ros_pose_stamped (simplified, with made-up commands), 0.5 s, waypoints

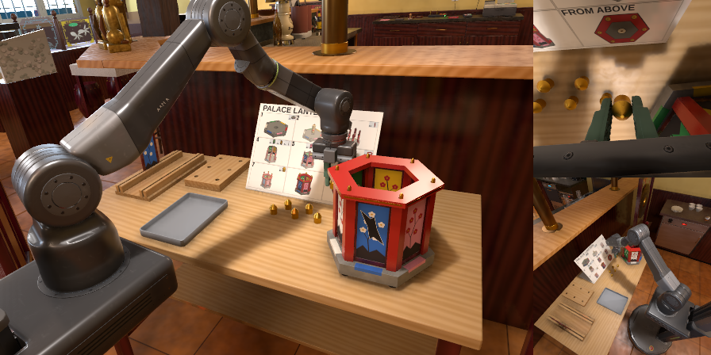R 666 -251 118, -1 0 -100, 10 -99 0, 23. Base. Camera -222 -630 610, 74 51 -44, 54 -84 -7
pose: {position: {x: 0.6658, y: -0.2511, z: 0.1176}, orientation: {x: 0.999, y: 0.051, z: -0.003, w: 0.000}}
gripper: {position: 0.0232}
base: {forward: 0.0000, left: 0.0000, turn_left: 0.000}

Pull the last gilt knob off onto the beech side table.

pose: {position: {x: 0.6670, y: -0.2468, z: 0.0213}, orientation: {x: 0.999, y: 0.051, z: 0.000, w: -0.001}}
gripper: {position: 0.0000}
base: {forward: 0.0000, left: 0.0001, turn_left: 0.000}
